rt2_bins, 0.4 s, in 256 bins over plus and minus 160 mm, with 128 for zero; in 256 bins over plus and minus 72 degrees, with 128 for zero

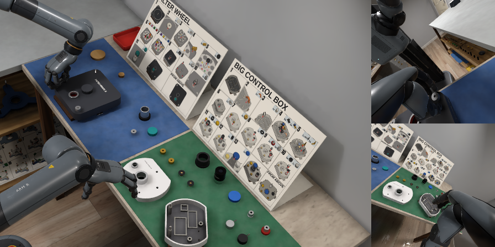R 465 -317 1095, 0 0 -100, 100 0 0, 96, tips 17 -13 122, 29 106 123, 6 107 125, -18 107 121. L 444 328 929, 1 0 -100, 94 34 1, 29, tips 17 -25 123, 26 -70 125, 6 -70 125, -13 -40 66. Base. Camera 291 -1117 2180, 30 64 -71, 93 -35 8

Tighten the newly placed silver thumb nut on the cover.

0 128 128 128 128 128 128 0 128 128 128 128 128 128 128 128 128 128 128 128 128 129 128 128 128 199 180 128 128 128 128 128 128 128 128 128 128 128 128 128 128 128
